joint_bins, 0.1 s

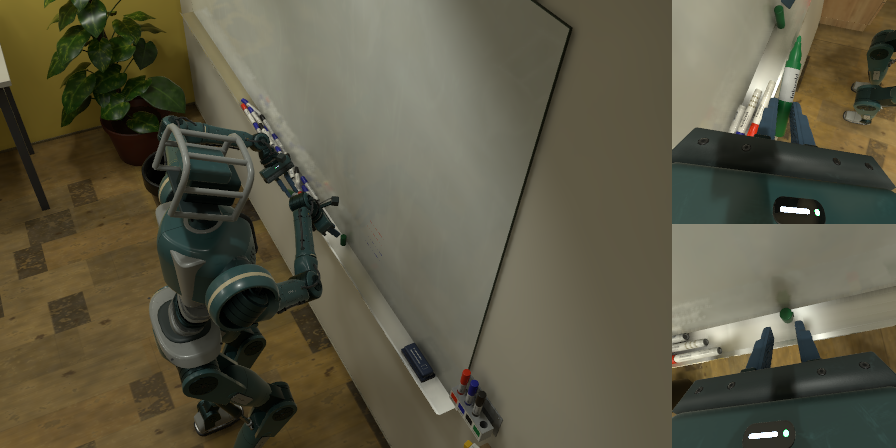R joints 47 -20 -65 67 3 -90 67, 494 166 842, 57 -1 -83, -1 -100 0, 31. L joints 54 85 -76 96 -51 49 -99, 431 378 860, 31 -60 -74, -95 -17 -26, 18. Torso joints 374. Base. Camera -232 -1250 2519, 32 62 -72, 90 -44 2

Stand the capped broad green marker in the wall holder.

127 130 129 126 129 134 126 72 128 128 128 128 128 128 128 0 128 128 128 128
